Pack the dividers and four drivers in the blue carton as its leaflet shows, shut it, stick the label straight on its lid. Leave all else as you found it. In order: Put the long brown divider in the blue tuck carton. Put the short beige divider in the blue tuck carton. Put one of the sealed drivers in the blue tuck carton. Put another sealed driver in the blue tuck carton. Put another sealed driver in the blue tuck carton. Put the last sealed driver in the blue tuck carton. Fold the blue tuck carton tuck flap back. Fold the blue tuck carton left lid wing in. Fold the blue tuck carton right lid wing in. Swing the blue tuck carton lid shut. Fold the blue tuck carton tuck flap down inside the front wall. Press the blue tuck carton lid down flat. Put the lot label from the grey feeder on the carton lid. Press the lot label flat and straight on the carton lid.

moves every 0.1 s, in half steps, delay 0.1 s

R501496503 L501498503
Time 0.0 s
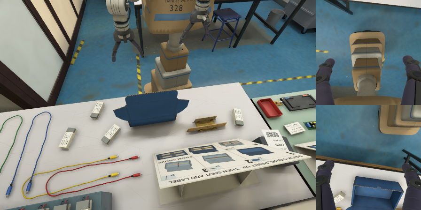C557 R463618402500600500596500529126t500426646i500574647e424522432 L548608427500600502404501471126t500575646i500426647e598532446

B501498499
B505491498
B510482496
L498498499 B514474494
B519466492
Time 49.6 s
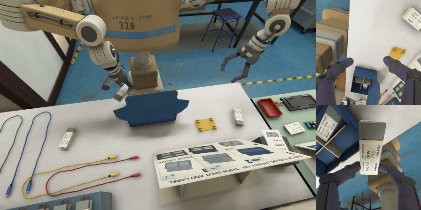C557 R462631362513597521415500552028t500479645i500524646e403546359 L582616368471596498542511410057t500537646i500463647e608540424

hold
R510498495505518491500
R526496489510538485500
R535496481512550479500
R540496481513554477500
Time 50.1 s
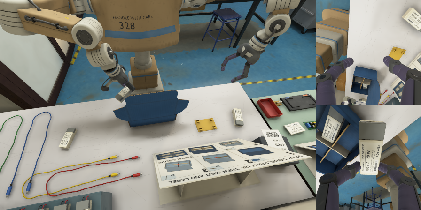C557 R466631360523595523425503566028t500479645i500524646e400549359 L582616368471596498542511410057t500537646i500463647e608540424

R541496482516556476500
R542496480516558476500
R541496482514558475500
R540496485514556475500
R532496489512546479500
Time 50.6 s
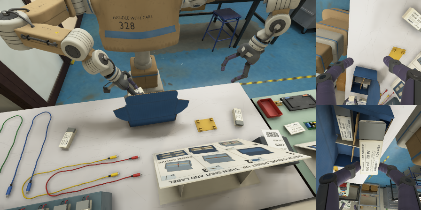C557 R479630354552584515468503595028t500479645i500524646e391560358 L582616368471596498542511410057t500537646i500463647e608540424

R523496492508534484500
R510496495504520491500
hold
hold
hold
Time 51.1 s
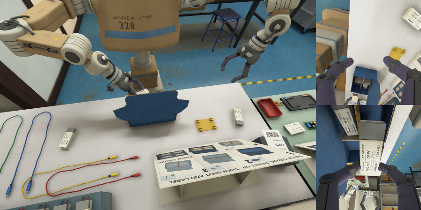C557 R483630352562578507489499599028t500479645i500524646e387567359 L582616368471596498542511410057t500537646i500463647e608540424

R494528498
R492556493
R490564492e504534501
R491560496e504528501
R492550499
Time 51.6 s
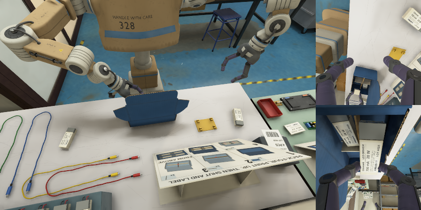C557 R482641351562578507489499599028t500479645i500524646e387572360 L582616368471596498542511410057t500537646i500463647e608540424

R496540500
R500530500
R502524501
R500512500
hold
